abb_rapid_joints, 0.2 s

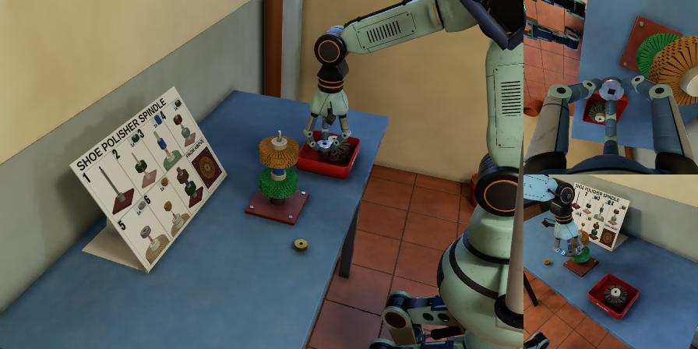R joints -1 -3 108 0 63 9, 382 9 192, 1 0 -100, 99 -13 1, 33, tips 0 -23 146, 22 13 146, -22 13 146. Torso joints 155. Camera 56 994 815, 37 -73 -58, -89 -46 0
MoveAbsJ [-1.5,-2.7,108.3,-0.4,62.8,9.0], vmax, fine, tool0;
g_MoveTo 33.2;
Set_thumb [0.0,-23.2,146.0];
Set_index [22.2,12.7,146.1];
Set_middle [-21.5,12.8,145.8];
Set_torso [155.0];

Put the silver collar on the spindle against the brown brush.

MoveAbsJ [-4.0,-0.7,98.0,-0.8,71.4,11.5], vmax, fine, tool0;
g_MoveTo 18.8;
Set_thumb [0.0,-4.8,138.0];
Set_index [-1.7,-1.5,133.1];
Set_middle [1.3,-0.3,133.0];
